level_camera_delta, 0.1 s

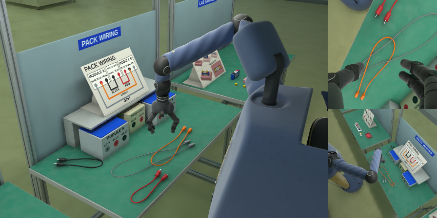R 1 929 1528, 1 100 9, -100 0 8, 80, tips 0 -52 177, 15 50 178, -15 50 178. Base. Camera 1124, 0 47 88, 100 -1 0

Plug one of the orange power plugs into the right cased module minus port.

R520518562502512500501t500500500i500500500m500500500 B500500500
